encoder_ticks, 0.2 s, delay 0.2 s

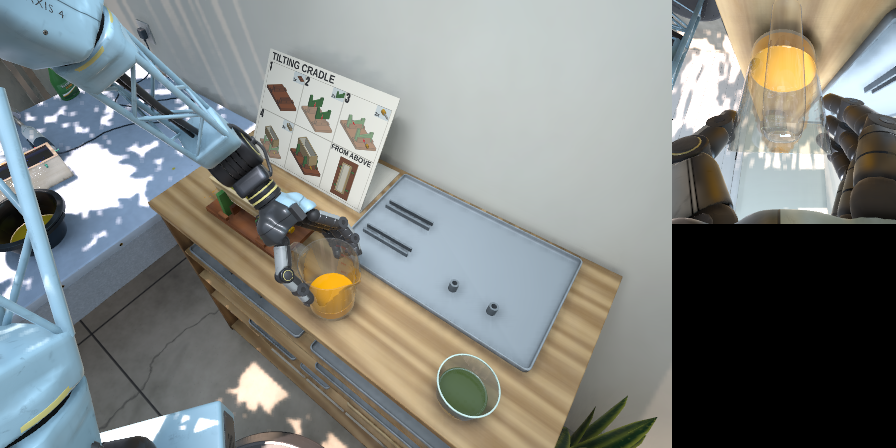R joints 5 30 -21 126 -38 54 55, 388 -323 122, -54 -45 -71, 65 -76 0, 109, tips 0 -71 176, 30 56 178, 0 62 178, -30 59 178. Torso joints 517. Base. Camera -10 -266 756, 62 -13 -78, -25 -97 -4
2102,2390,1812,3478,1620,2659,2675,109,0,-71,176,30,56,178,0,62,178,-30,59,178,517,0,0,2048

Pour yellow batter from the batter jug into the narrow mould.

2105,2401,1814,3479,1619,2649,2682,94,0,-48,177,30,44,177,0,52,178,-30,46,178,517,0,0,2048
